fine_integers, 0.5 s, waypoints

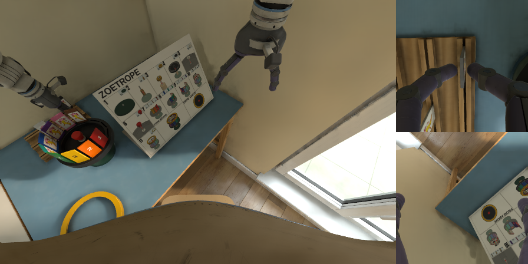R 392 -118 1043, 0 0 -100, 0 100 0, 126, tips 0 -74 146, 0 74 147. L 470 496 826, 17 -7 -98, -59 -81 -4, 11, tips 0 14 146, 0 -13 147. Base. Camera 91 2 1328, 50 0 -86, 0 -100 0
39163,-11805,104327,-2,-31396,45,12610,0,-7440,14611,0,7366,14673,47044,49647,82616,29590,-9747,2812,1077,0,1415,14573,0,-1322,14681,0,0,0

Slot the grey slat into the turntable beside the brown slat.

39184,-11827,104305,6,-31389,46,12610,0,-7438,14612,0,7361,14675,47044,49647,82216,29525,-9902,2880,4,0,784,14624,0,-487,14640,-18,6,9
